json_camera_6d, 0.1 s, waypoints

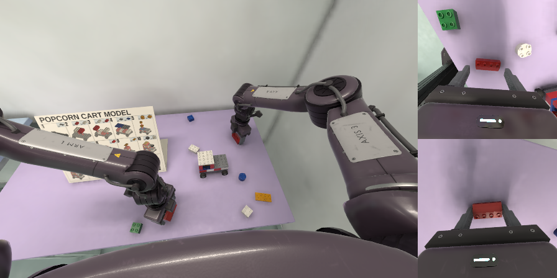R 151 -8 809, 0 60 80, 41 73 -55, 65. L -153 260 565, 0 60 80, 28 -77 58, 80. Base. Camera 656, 0 -60 -80
{"right": {"position": [0.151, -0.008, 0.809], "rotation": [0.914, -0.324, 0.244, 0.405, 0.732, -0.548], "gripper": 0.065}, "left": {"position": [-0.153, 0.260, 0.565], "rotation": [-0.959, -0.227, 0.171, 0.285, -0.766, 0.577], "gripper": 0.080}, "base": [0.000, 0.000, 0.000]}

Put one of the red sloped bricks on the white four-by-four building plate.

{"right": {"position": [0.151, -0.008, 0.808], "rotation": [0.911, -0.328, 0.250, 0.412, 0.725, -0.551], "gripper": 0.050}, "left": {"position": [-0.154, 0.260, 0.565], "rotation": [-0.959, -0.227, 0.171, 0.284, -0.766, 0.577], "gripper": 0.080}, "base": [0.000, 0.000, 0.000]}
